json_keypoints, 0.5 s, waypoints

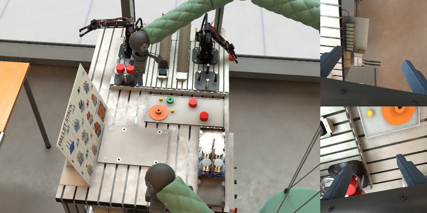R 931 -217 126, -1 0 -100, -11 99 0, 81. L 698 482 276, 0 0 -100, 0 100 0, 110. Base. Camera 566 1105 1601, 13 -61 -78, -98 -20 0
{"right": {"points": [931.8, -217.2, 245.7, 936.1, -267.1, 125.6, 925.4, -167.1, 125.8]}, "left": {"points": [698.1, 482.4, 395.9, 697.9, 547.5, 275.9, 697.9, 417.5, 275.9]}, "base": [0.0, 0.0, 0.000]}

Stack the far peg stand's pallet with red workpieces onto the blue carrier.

{"right": {"points": [1045.3, -290.7, 246.2, 1050.5, -341.0, 126.3, 1039.9, -241.0, 126.1]}, "left": {"points": [697.9, 482.2, 396.5, 697.7, 547.2, 276.5, 697.7, 417.2, 276.5]}, "base": [0.0, 0.1, 0.000]}
